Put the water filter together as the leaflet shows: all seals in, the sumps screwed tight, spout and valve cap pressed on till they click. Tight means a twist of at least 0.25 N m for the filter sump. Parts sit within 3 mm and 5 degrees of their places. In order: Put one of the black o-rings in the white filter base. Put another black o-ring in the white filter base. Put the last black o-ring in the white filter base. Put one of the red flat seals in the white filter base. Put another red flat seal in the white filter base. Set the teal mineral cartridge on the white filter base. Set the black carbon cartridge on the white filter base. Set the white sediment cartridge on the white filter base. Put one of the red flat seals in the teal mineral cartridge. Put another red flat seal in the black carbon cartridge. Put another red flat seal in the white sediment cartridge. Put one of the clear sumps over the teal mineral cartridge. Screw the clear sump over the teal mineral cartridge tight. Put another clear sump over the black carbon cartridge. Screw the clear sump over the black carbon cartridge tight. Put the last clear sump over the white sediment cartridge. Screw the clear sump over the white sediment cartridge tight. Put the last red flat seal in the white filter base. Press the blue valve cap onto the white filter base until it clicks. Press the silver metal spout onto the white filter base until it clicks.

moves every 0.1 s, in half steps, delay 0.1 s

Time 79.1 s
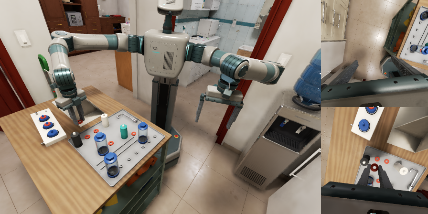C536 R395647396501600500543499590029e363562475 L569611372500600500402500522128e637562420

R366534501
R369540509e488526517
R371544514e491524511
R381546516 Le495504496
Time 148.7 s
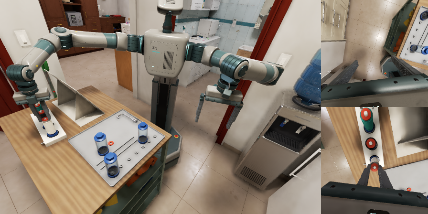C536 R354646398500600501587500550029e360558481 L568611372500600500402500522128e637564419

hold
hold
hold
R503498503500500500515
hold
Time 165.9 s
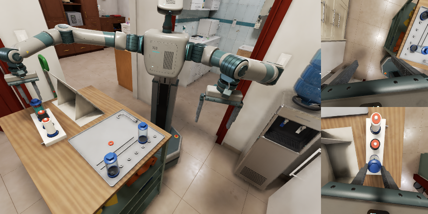C536 R322639428500600500437500422050e350559509 L568611372500600500402500522128e637564419

R503498503500366500500
R502496501500366500500
R501498503499366502500e501500494
R502498501500366500500
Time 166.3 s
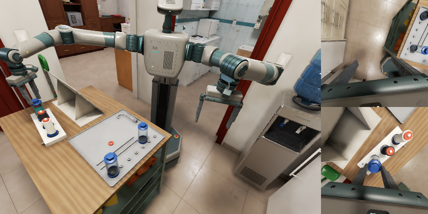C536 R322639429500600500502500400050e350560509 L568611372500600500402500522128e637564419

R501498503498364499500
R502496501498364499500
R501498503500366500500
R501496503500366500500e502498490
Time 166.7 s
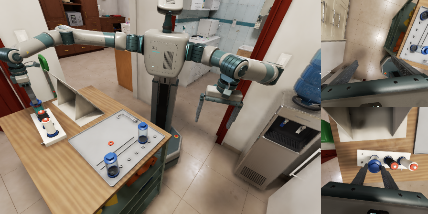C536 R322639428500600500580500440050e350561509 L568611372500600500402500522128e637564419

R503496503500366500500
R502496501500366500500
R504496502500366500500
R504498502500366500500
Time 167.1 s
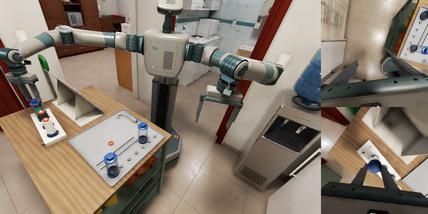C536 R322639428500600500600500505050e350561509 L568611372500600500402500522128e637564419

R503498503500366500500
R501498503500366500500e501500492
R501498503500366500500
R502496501500364500500
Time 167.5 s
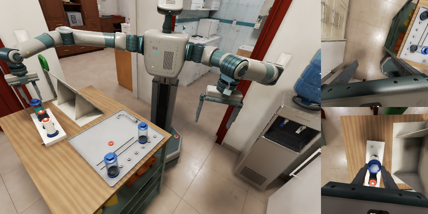C536 R322639429500600500566500575050e350562509 L568611372500600500402500522128e637564419

R502498501500366500500
R502498501500368500500
R502498501500372500500e501502492
R504496502500386500500
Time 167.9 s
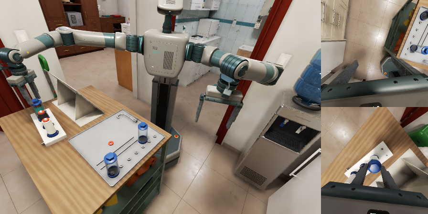C536 R322639428500600500492500600050e350562509 L568611372500600500402500522128e637564419

R503496503500404500500
R503498503500432500500
R503498503500454500500
R502498501500476500500
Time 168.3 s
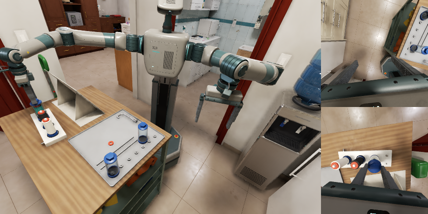C536 R322639429500600500434500575050e349563509 L568611372500600500402500522128e637564419

R502496501
hold
R503496503500500500483
hold
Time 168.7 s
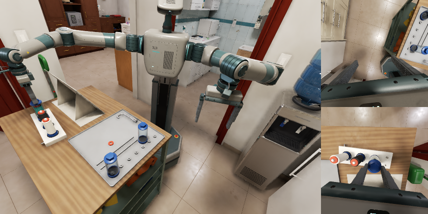C536 R322639429500600500429500570050e350563509 L568611372500600500402500522128e637564419

hold
hold
R501498503500502500500
R501498503500516500494
R501498503500538500500
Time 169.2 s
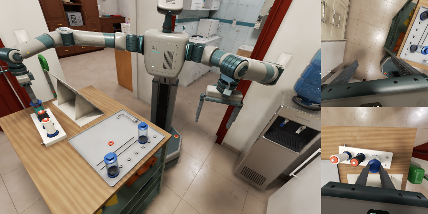C536 R322639428500600500429500571037e350563509 L568611372500600500402500522128e637563419

R501498503500570500500e502494490
R501498503500600500500
R501498503500620500500
R501498503500630500500
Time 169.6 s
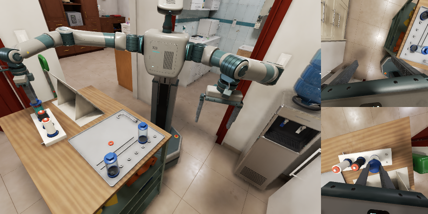C536 R322639428500600500457500590037e350562509 L568611372500600500402500522128e637564419

R501498503500634500500
R501498503500634500500e502494490
R501498503500634500500
R501498503500634500500
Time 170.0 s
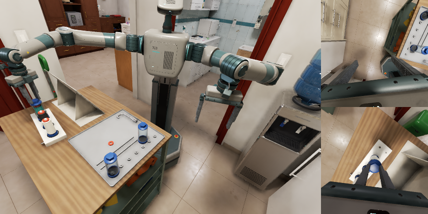C536 R322639428500600500542500591037e350562509 L568611372500600500402500522128e637564419

R501498503500636500500
R501498503500636500500
R501498503500636500500e502492490
R501498503500634500500
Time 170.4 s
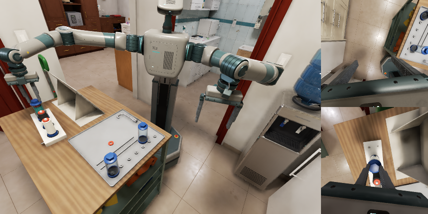C536 R322639428500600500591500542037e350562509 L568611372500600500402500522128e637564419

R501498503500634500500
R501498503500634500500
R501498503500634500500
R501498503500634500500
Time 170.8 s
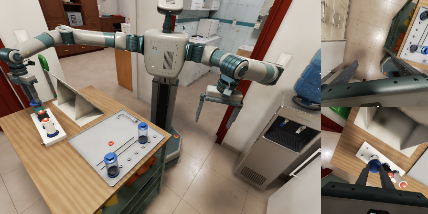C536 R322639428500600500589500455037e350561509 L568611372500600500402500522128e637564419

R501498503500634500500e502494486
R504498502500636500500
R504498502500636500500
R504498502500634500500
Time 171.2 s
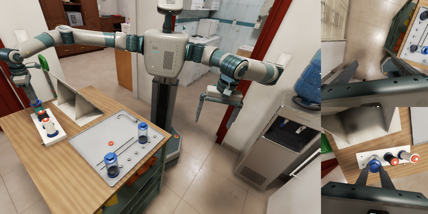C536 R322639428500600500540500408037e350560509 L568611372500600500402500522128e637564419

R504498502500634500500
R504498502500634500500e503492488
R504498502500632500500
R503498503500628500500
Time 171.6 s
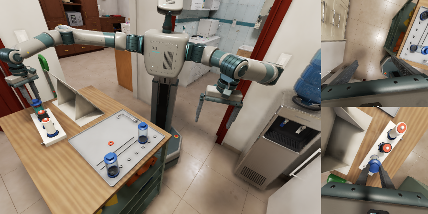C536 R322639428500600500462500408037e350560509 L568611372500600500402500522128e637564419

R503498503500614500500
R502498501500596500500
R504498502500570500500
R504498502500546500500
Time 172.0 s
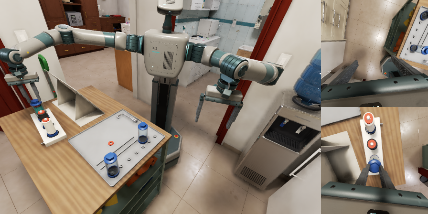C536 R322639428500600500411500454037e350559509 L568611372500600500402500522128e637564419

R504498502500524500500
hold
hold
hold
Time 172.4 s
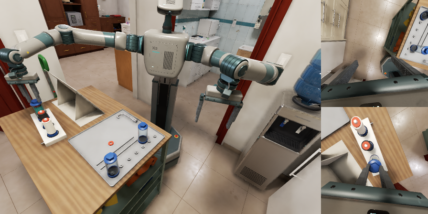C536 R322640429500600500404500473037e350559508 L568611372500600500402500522128e637564419

R504498502500500500515
R504498502500500500514
hold
R501496503
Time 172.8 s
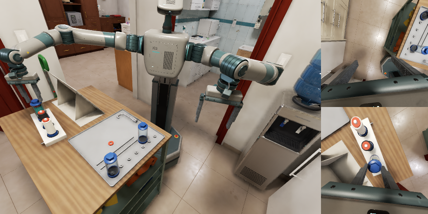C536 R322640428500600500404500473051e350559508 L568611372500600500402500522128e637564419

R501496503500498500500
R501496503500486500500
R501496503500466500500
R502498501500430500500e502498490
R501498503500400500500
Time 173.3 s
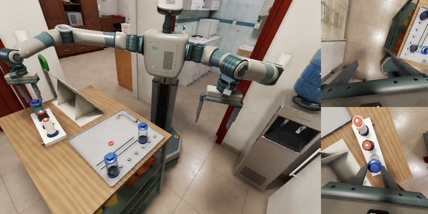C536 R322639428500600500406500466051e350559508 L568611372500600500402500522128e637564419

R502498501498378499500
R501496503498370499500
R501496503500366500500e502504496
R501496503499366502500
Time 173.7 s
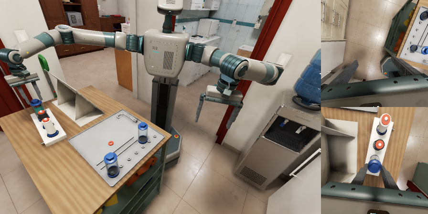C536 R322640429501600500446500416051e350560508 L568611372500600500402500522128e637564419

R502498501499366502500
R502498501500366500500e502500490
R502498501500366500500
R502496501500366500500
